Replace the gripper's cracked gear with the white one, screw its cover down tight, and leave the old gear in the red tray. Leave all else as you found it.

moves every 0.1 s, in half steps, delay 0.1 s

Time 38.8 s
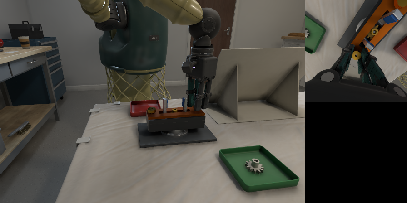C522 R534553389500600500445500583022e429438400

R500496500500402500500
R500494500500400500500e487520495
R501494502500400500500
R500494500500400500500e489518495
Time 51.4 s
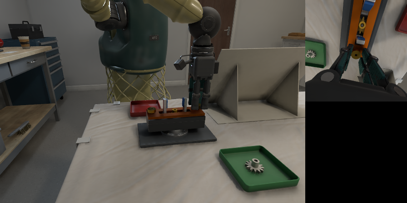C522 R534553390501600500505500600028e431434401

R500500500501600502500e522472511
R501500502501600502500
R500500500500600500500e525470514
R500498500500598500500e522470514
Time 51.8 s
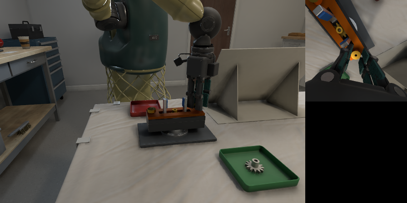C522 R534553390500600500580500561028e437425405

R500500500500600500500e526468516
R500500500500600500500
R501500502500598500500e535464522
R501498502500598500500e538466522
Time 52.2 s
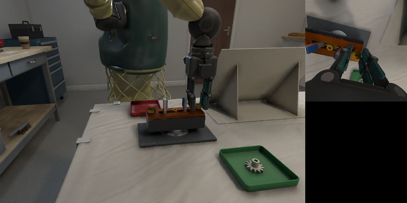C522 R534553390500600500600500498028e442419408

R501498502500600500500e542464525
R501500502500600500500
R501500502500600500500e549462532
R500498500501600502500
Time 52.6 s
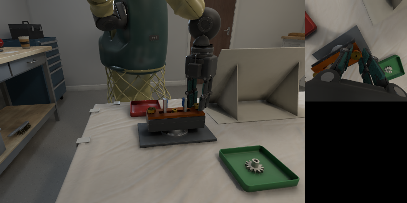C522 R534553390500600500563500423028e454409415

R500498500500596500500e550468533
R500500500500578500500
R498500501500556500500
R500500500498528501500e531484520
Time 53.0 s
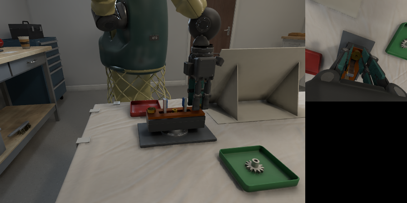C522 R534553390500600500508500400028e464403422

R500500500500508500500
R500500500
hold
R501500502498500501485
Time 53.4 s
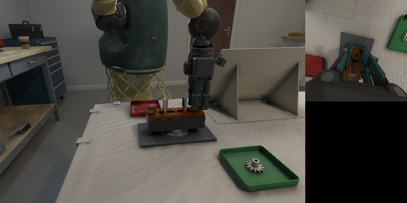C522 R534553390500600500504500400028e465403423

hold
R501498502
hold
R500498500502496499500
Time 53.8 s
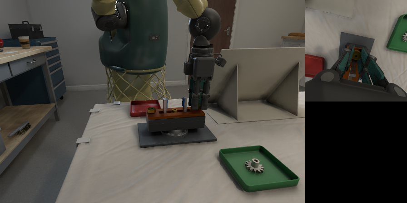C522 R534553390500600500504500400021e466402423

R500498500500478500500
R501498502500456500500
R501498502500430500500e459522473
R501498502500410500500
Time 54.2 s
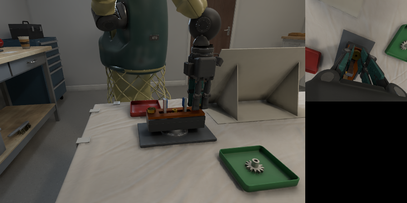C522 R534553390500600500528500404021e463404421

R500498500502402499500e439538462
R498498501502400499500
R500498500502400499500e444542466
R501498502500400500500e448544468
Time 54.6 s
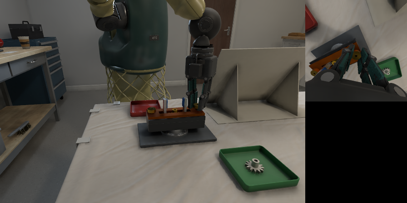C522 R534553390500600500591500458021e450413412

R501498502502400499500
R501498502502402499500e458540475
R501498502500402500500
R501498502500400500500e466538480
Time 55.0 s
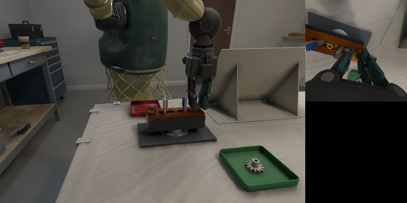C522 R534553390500600500595500532021e441421407

R501498502500400500500
R501496502500400500500e469534483
R501496502500400500500
R501498502502400499500e475532486
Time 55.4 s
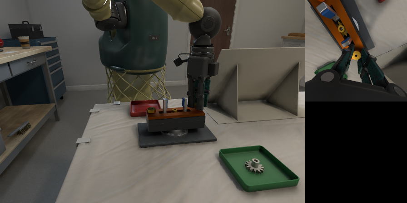C522 R534553390500600500546500589021e434429403

R500500500500400500500
R500500500500400500500e480530489
R500500503500400500500
R498500501500402500500e481528491
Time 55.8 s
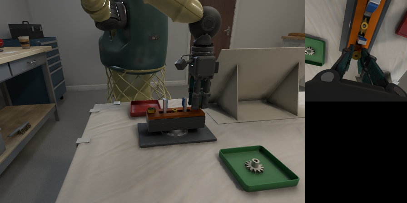C522 R534553390500600500480500598021e431434401

R500498500500400500500
R501500502500400500500e487524492
R501498502500400500500
R500498500500400500500e488524494
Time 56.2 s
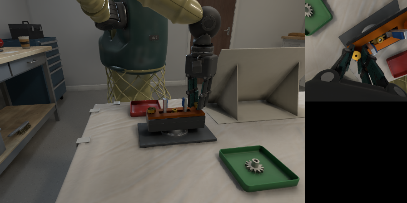C522 R534553390500600500417500556021e428439399

R500498500500402500500
R500500500500400500500e489520495
R501498502500400500500
R501498502500402500500e489520495
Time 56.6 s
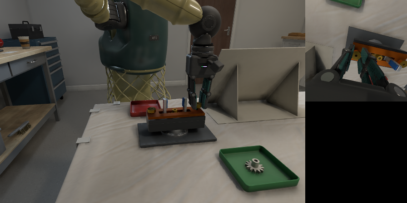C522 R534553390500600500403500474021e425444398

R500498500500400500500
R500500500500402500500e492518496
R503498500500422500500
R501500502500446500500
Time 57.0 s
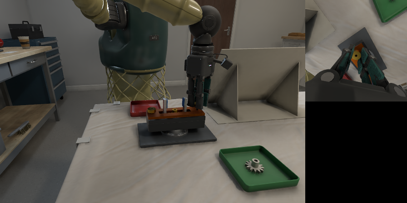C522 R534552390500600500443500418021e423448397

R501498502500470500500
hold
hold
R500500500
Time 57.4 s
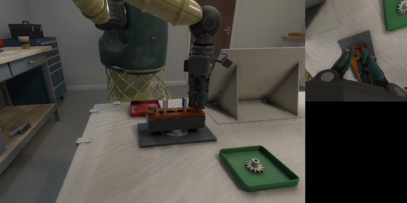C522 R534552390500600500454500411021e423448397

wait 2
R500494500
R501488502e493500500
R501480502
R501478502
